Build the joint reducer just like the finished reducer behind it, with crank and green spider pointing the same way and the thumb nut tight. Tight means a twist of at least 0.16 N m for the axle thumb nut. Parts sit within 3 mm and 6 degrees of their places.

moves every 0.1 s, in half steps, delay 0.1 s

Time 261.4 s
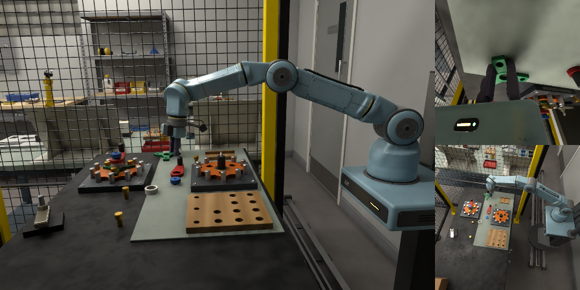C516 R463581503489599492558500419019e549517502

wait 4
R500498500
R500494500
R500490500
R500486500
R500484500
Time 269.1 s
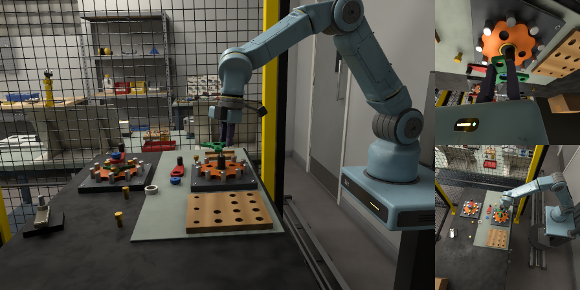C516 R506559452488599493555500417019e584476478

R505516491
R502516494
R501512498
R501508498
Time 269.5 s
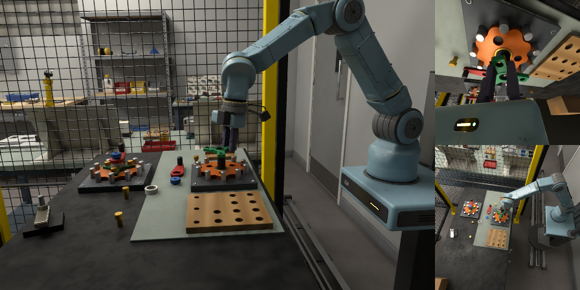C516 R507562451489599493555500417019e583476477

R500506500
hold
hold
R500500500
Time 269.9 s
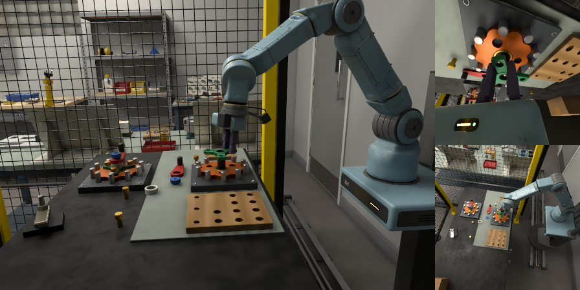C516 R507563450489599493555500417019e583477477

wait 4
R502500501
R502502501500498500500
hold
R502500501498498499500
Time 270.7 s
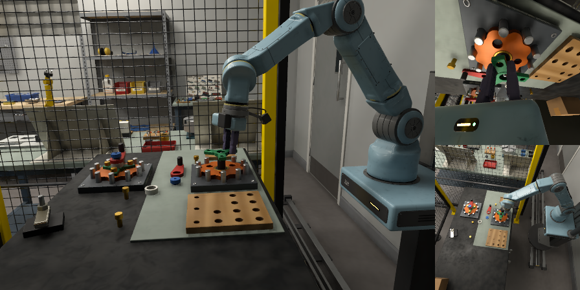C516 R508564451489599493556500417019e583477477

R502500501
hold
hold
hold
R500500500
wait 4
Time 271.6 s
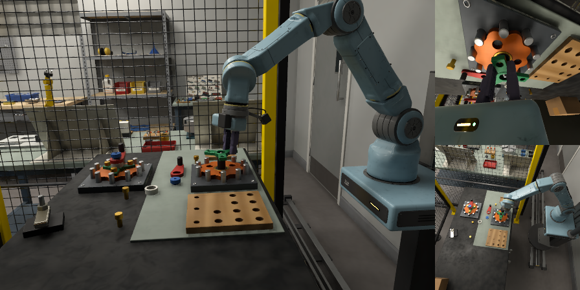C516 R508564451489599492557499418019e583476478

hold
R499502502
R500506500
R500506500
R500506500
R502506501
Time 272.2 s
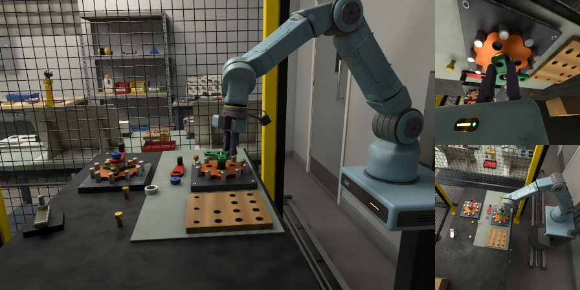C516 R508565451489599492557499418019e582477477

R500506500
hold
R500502500
hold
hold
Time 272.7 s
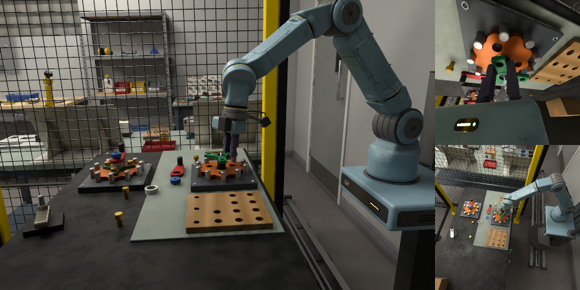C516 R508566451489599492557499418019e582477477

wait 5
R500502500
R500504500
R500506500
R500506500
R500508500
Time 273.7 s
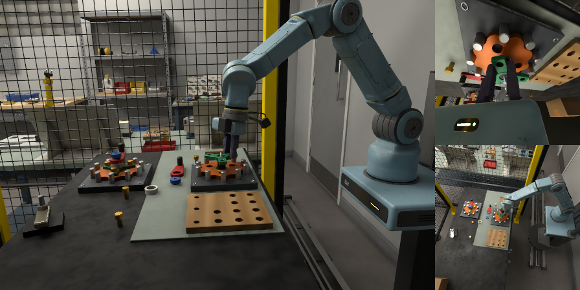C516 R508567451489599492557499418019e582477477

R500510500
R500510500
R500510500
R500510500
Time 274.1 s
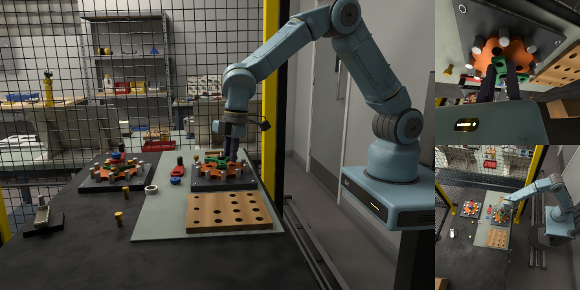C516 R508569451489599492557499418019e581478477

R500510500
R500510500
R500508500
R500508500
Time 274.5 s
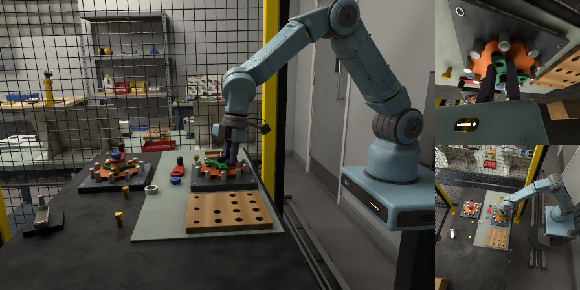C516 R508571451489599492557499418019e580479477

R500506500
R500506500
hold
R501502503
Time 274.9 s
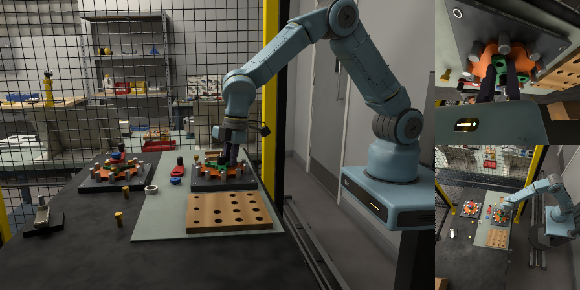C516 R508573451489599492557499418019e579479477

hold
hold
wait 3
R500500500500500500514
R500500500500500500507
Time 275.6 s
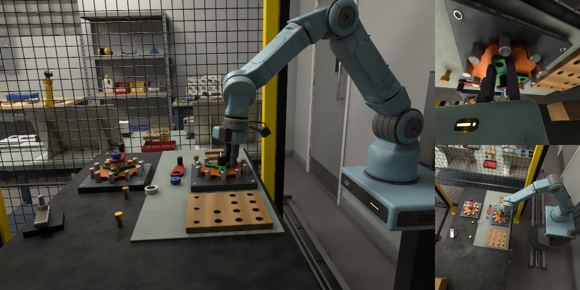C516 R508573451489599492557499418019e579479477

hold
hold
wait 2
R501496498
R501490496
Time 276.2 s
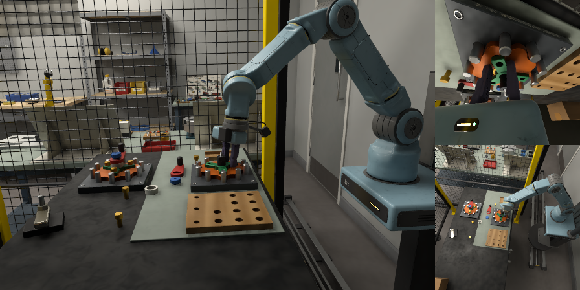C516 R508573451489599492557499418026e580479477

R503482497
R500476500
R494472513502496501500
R485472525503490499500
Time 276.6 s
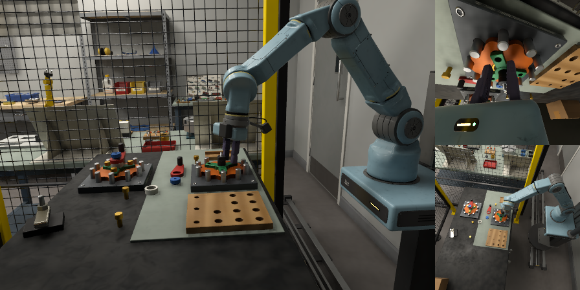C516 R508569451489599492557500418026e581478478

R478482539503486497500
R473494548504482495500
R468500550506480494500
R462502548506478496500
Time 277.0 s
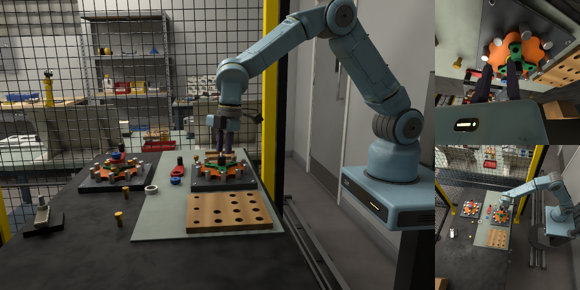C516 R503565460492599494566500425026e577480482

R460506543506478496500
R457510540506478496500
R453512537506478496500
R454512535506480496500
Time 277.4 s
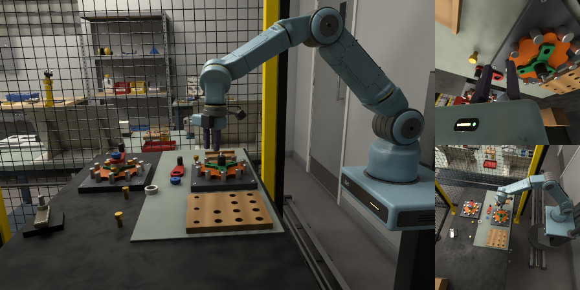C516 R494567469497600497578501437026e569487486

R459512532504482495500
R465514528503486497500
R473518522503492499500
R483518518
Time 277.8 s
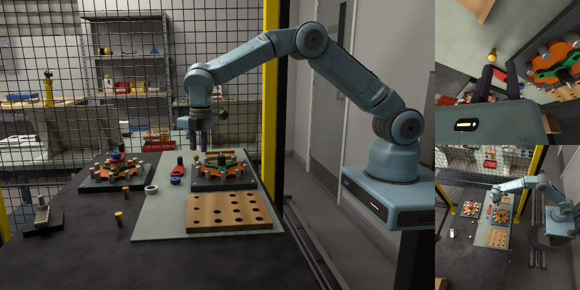C516 R486570476500600500585500447026e562495488

R492514512500498500500
R496510507
hold
hold
